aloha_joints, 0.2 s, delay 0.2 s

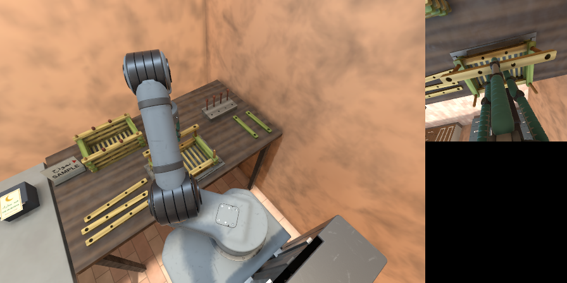R joints -38 60 42 100 -12 44 -63, 543 -48 143, 0 0 -100, 50 -87 0, 35. Torso joints 856. Base. Camera -2 125 861, 48 -35 -80, -59 -80 0
[-0.660, 1.040, 0.739, 1.749, -0.202, 0.765, -1.100, 0.27, 0.856, 0.000, 0.000, 0.000]

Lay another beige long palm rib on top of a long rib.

[-0.669, 1.049, 0.828, 1.746, -0.175, 0.663, -1.073, 0.00, 0.856, 0.000, 0.000, 0.000]
